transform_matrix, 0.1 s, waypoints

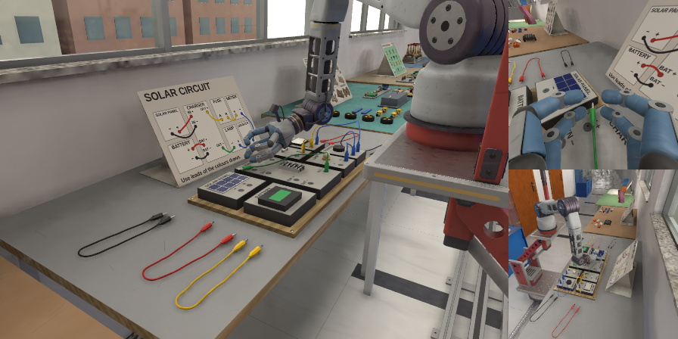R 696 -75 97, 48 79 -39, 86 -52 1, 22, tips 18 -20 130, 18 18 128, -18 18 147, -18 -18 147. Base. Camera 128 772 451, 51 -78 -37, -84 -54 -1
matrix: 0.192 0.856 0.480 0.696 0.340 -0.517 0.786 -0.075 0.921 0.013 -0.390 0.097; gripper: 0.022; thumb: 0.018 -0.020 0.130; index: 0.018 0.018 0.128; middle: -0.018 0.018 0.147; ring: -0.018 -0.018 0.147
base: 0.000 0.000 0.000

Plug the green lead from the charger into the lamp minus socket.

matrix: 0.191 0.856 0.480 0.697 0.341 -0.517 0.785 -0.074 0.920 0.013 -0.391 0.094; index: 0.018 0.017 0.128; middle: -0.018 0.019 0.147
base: 0.000 -0.001 0.000
